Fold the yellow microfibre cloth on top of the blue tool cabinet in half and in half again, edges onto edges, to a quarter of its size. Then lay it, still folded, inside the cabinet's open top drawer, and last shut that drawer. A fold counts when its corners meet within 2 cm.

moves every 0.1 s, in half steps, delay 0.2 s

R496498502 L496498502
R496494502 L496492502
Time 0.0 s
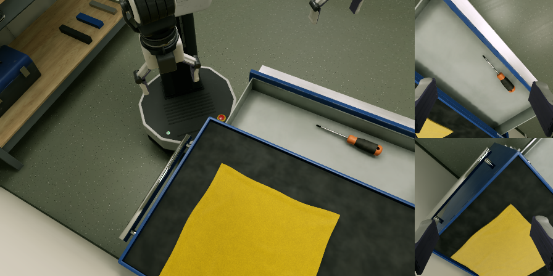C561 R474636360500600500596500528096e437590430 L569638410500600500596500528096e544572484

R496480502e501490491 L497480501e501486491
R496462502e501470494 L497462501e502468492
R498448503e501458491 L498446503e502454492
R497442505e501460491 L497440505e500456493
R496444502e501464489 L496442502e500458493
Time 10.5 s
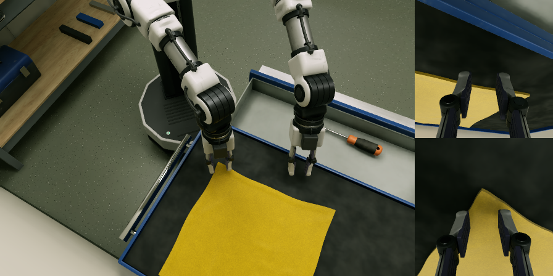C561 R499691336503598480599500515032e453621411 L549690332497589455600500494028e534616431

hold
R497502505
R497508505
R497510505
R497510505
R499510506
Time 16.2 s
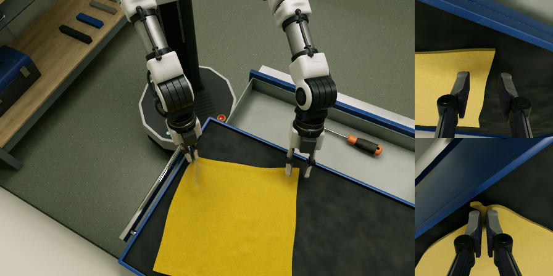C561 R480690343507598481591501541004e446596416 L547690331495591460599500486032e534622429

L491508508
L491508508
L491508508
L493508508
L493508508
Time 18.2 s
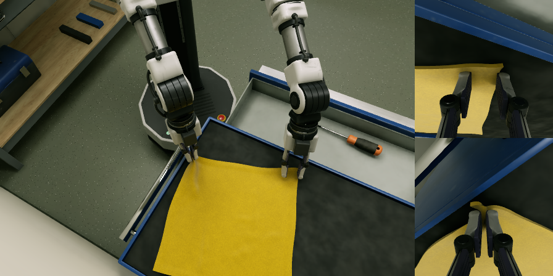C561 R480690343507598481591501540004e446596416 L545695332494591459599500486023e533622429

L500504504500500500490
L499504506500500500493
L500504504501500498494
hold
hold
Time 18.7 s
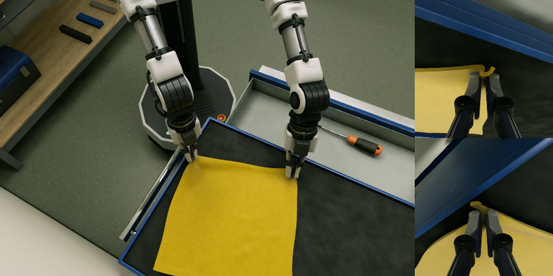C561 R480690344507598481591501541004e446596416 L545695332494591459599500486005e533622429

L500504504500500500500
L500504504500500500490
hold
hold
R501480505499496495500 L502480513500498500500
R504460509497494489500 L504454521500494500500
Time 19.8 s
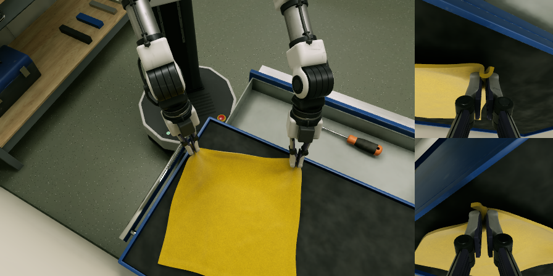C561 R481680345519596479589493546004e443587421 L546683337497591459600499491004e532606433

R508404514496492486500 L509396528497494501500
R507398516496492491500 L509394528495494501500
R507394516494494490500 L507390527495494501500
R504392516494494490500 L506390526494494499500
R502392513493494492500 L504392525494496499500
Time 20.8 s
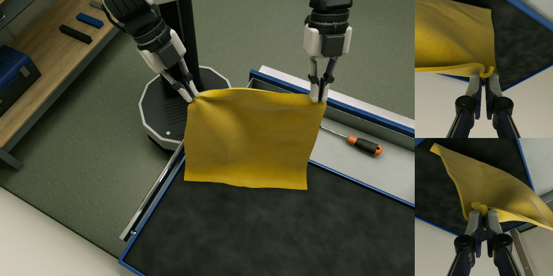C561 R484631352539588473580481557004e435565439 L550631349501587451600499501004e530574452

R494502467484504500500 L494502467491500499500
R494548450485504498500 L494548450493500500500
R495568444485502498500 L495568444491500499500
R494562441485502503500 L494564441487500499500
R494544441484504504500 L494544441482500499500
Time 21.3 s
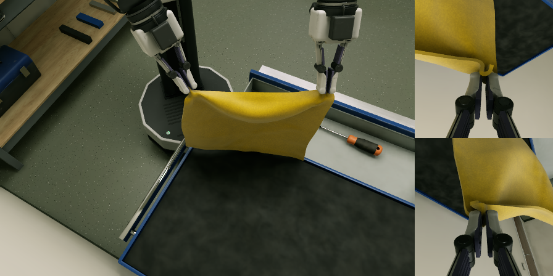C561 R484623347538585463582488556004e434564439 L549623343501584446600499501004e530577450

R493530440483506506500 L494530441478498499500
R493526440483506506500 L494526441478498499500
R495522449485504505500 L494522450480500498500
R498516464489504503500 L495514465487500499500
R498508483 L497506485491500499500
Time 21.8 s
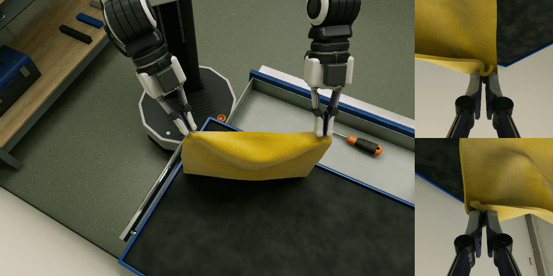C561 R483634331534581452584497555004e435572429 L548635328502576435600499502004e531590441

hold
hold
hold
R498500503499500502500
hold
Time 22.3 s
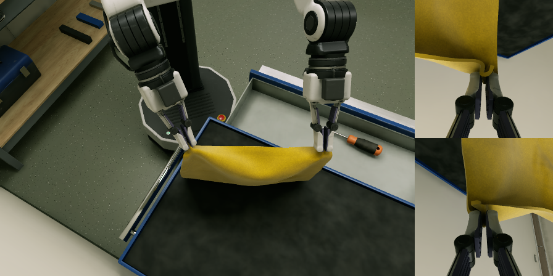C561 R483637326532579448585501553004e435575426 L548637322502572430600499501004e531594439

R499500502
hold
hold
hold
R497496505 L498498503
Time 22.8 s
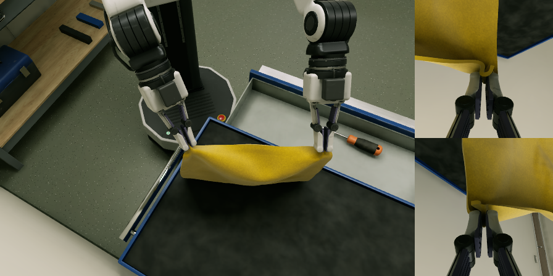C561 R483637325532579447585502553004e435575426 L548638322502572430600499501004e531594438

hold
hold
hold
hold
hold
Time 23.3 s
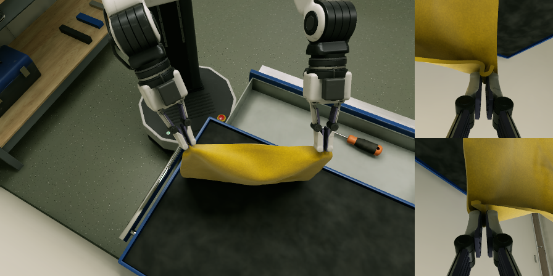C561 R483637326532579447585502553004e435575426 L548637322502572430600499501004e531594438

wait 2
R497502501 L498502503
R497516489 L497516494495496493500
R496534475498498499500 L493534480489492487500
R494554458498496496500 L490554465482488478500
R492568445 L488566456479486472500
R490574441498496496500 L486574453478486469500
R491576447 L485574457479486472500
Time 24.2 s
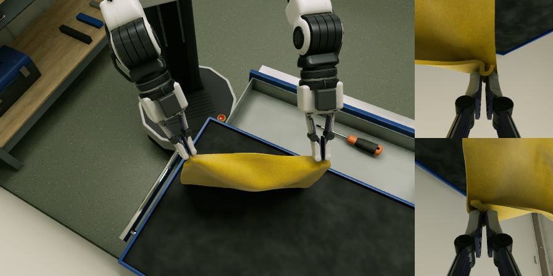C561 R482642321533579448584501554004e435580421 L548643318510567427599491506004e528598436

R496574467500498500500 L492574477
R502574497507498504500 L498572503500496500500
R506564529511498509500 L511564534520504518500
R509554553516500512500 L517552556530510531500
R508548567518500513500 L517546567536512537500
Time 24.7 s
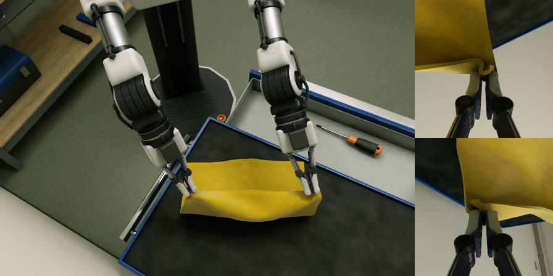C561 R481662310535579450583500556004e434596409 L545663309527556422596477516004e523613430

R508552571518500513500 L511548569540512535500
R505556567516498512500 L506554566540510527500
R505558560514500508500 L502556561535506515500
R502556557512500507500 L501554558531502506500
R501554558510500506500 L498554559530500501500
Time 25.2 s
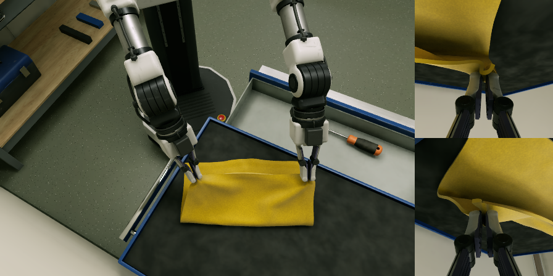C561 R483676324526588461582500557004e439596412 L549676323504580441600499505004e532612431

R501544551509498505500 L498546552526500499500
R500534539507500504500 L498534540521500500500
R498520524 L498520524513500501500
R498508512502500501500
L499500506
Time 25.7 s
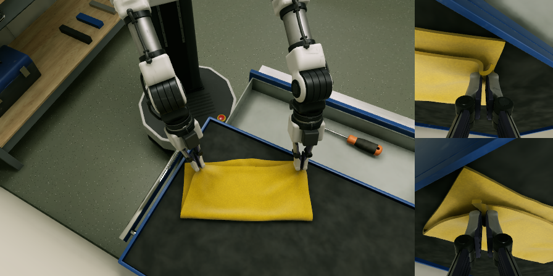C561 R484688336522592468582500557004e444596415 L549688335502592460600500504004e533613431

hold
hold
hold
hold
R499500502 L497498501
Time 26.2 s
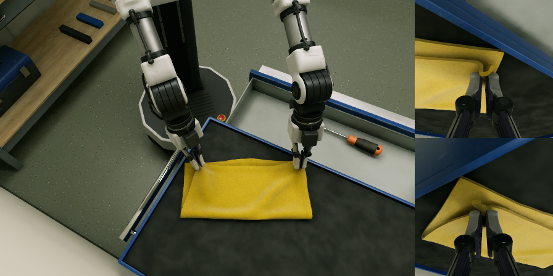C561 R484689338521593469582500557004e445596416 L549689336502593463600500504004e533614431

R500500500
hold
hold
R498498503
hold
R498500503 L498500503
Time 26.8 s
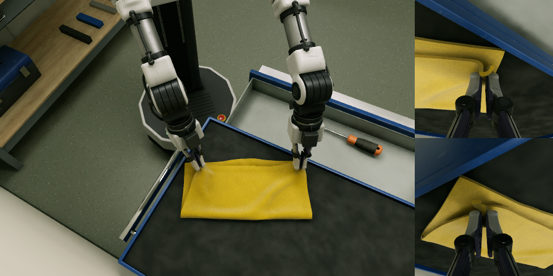C561 R484690337521593469583500556004e445596415 L549690336501593463600500504004e533615431

R497508505 L499508502
R496516507 L498516499
R497518505 L498518499
R498514503 L497514501
L498508503
L497502505
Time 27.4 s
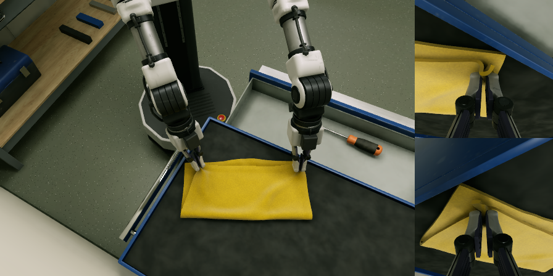C561 R484692338521593469582500557004e445597415 L549692335501593463600500504004e533618430

hold
R498500503
hold
R499500506 L499498509
R499498511 L499498518
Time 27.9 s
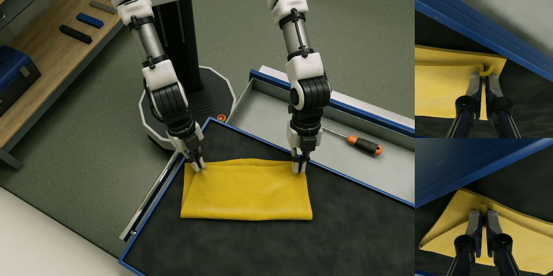C561 R484693338521593469582500557004e445598415 L549693335502593462600500504004e533619430

R499498513 L499496522
R499496511
R499498506500500500512 L498498508500500500512
hold
hold
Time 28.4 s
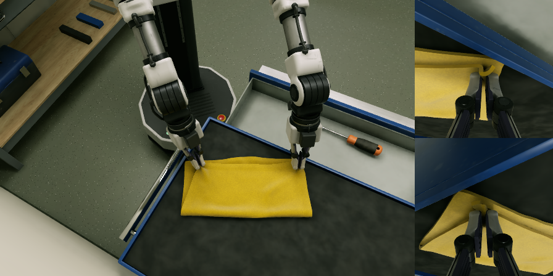C561 R484693340521593469583500556004e445597416 L549693337502593462600500504004e533614431

hold
R495496501500500500507 L501496505500500500507
R489496499 L509496505
R485498494500500500507 L513498505500500500508
R484500491 L516500504
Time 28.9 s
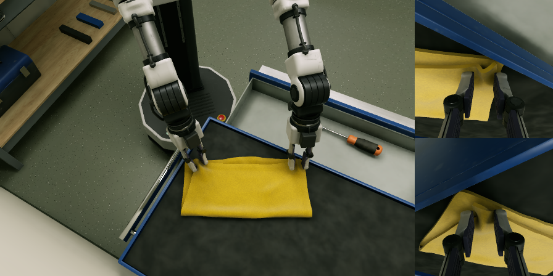C561 R484693339521593469583500556023e445597416 L550693337502593462600500504023e533614431

R487500495 L511498504
R492498498 L507498504
hold
hold
R498498503
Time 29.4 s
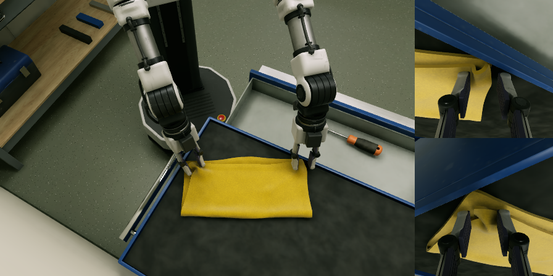C561 R481694337521593469583500556030e443597414 L553694337501593462600500504030e535615431

R498494503 L498494503
R498476503 L498476503
R495454504 L496454502500500500503
R486432513 L480438498498500499500
R472422521 L458436490496500500514
R452426532 L427454479494502499500
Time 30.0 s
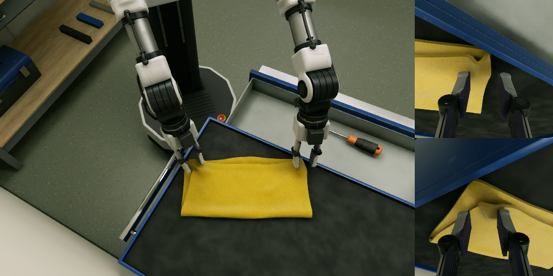C561 R481688338521593469583500556030e443594415 L552688337501593462600500504033e535613432

R435434541 L403476468489504499511
R428446546 L392494463487504499500
R428450546 L392498463486504501510
R431454548502498501500 L397504466488504500500
R436456547 L409512473488504500500
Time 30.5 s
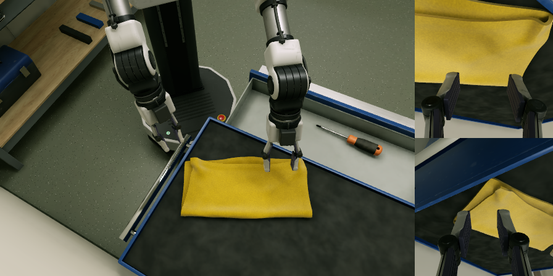C561 R467672346522592468583500556030e436577424 L532681330502590456600500502057e524610431

R445462540 L428530484
R456468532 L450544495
R469478522 L471542502
R482486515 L484532504
R492492509 L493516505
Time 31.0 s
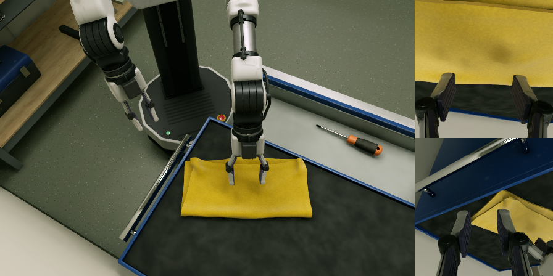C561 R453662355522592469582500557030e425565433 L514687324501587451600499501062e514619428

hold
hold
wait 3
L503496506
L505496507
hold
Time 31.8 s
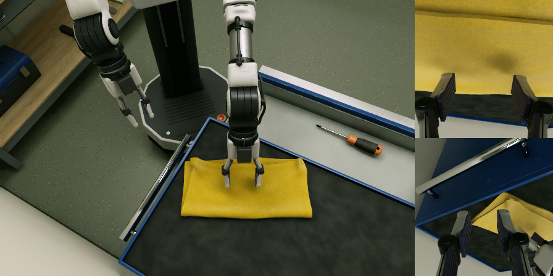C561 R452661356522593469582500557030e423563434 L512690324500587450600500500062e512621428

L501498505
hold
hold
hold
L500502507
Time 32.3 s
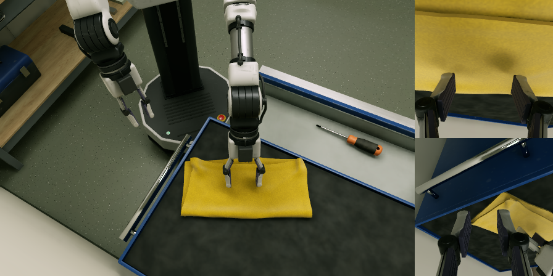C561 R452661356522593469582500557030e423563434 L513690324500587450600500500062e513621428

L499508509
L499510509
L499510509
L501510510
L500510507
L501508505
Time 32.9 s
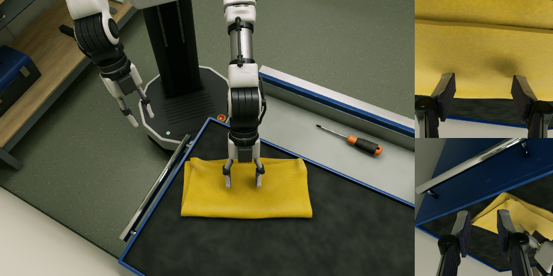C561 R452661356522593469582500557030e423563434 L513692325500587450600500500062e512621428

L501510505
L501510505
L500512504
L500512504
L500514504
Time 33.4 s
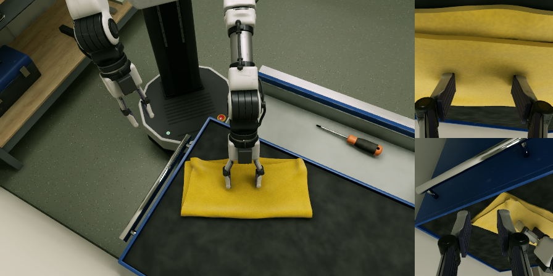C561 R452661356522593469582500557030e423563434 L513695325500587450600500500063e512622428

L501498503500500500497
L501498505500500500508
hold
hold
hold
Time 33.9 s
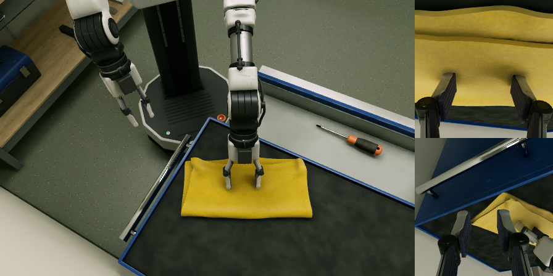C561 R452661356522593469582500557030e423563434 L513695325501586450600500500061e512622428

hold
L500500504502500501490
L500500504502500501490
L500500504500500500490
hold
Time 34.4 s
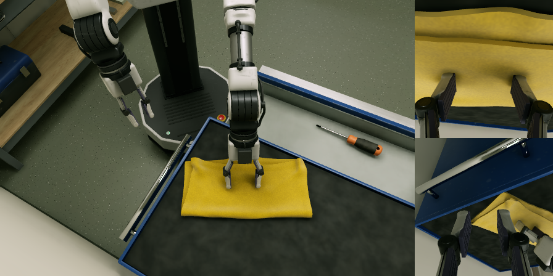C561 R452661356522593469582500557030e423563434 L513695325500587450600500500059e512622428

hold
hold
L501502505502500501490
L501502505500500500490
L501504505500500500491
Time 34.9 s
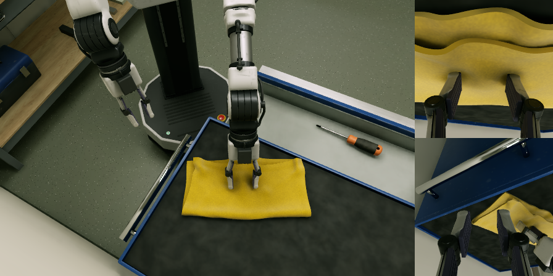C561 R452661356522593469582500557030e423563434 L513695325501586450600500500050e512622428

hold
hold
L500504504
L500504504502500501490
L500504504502500501490
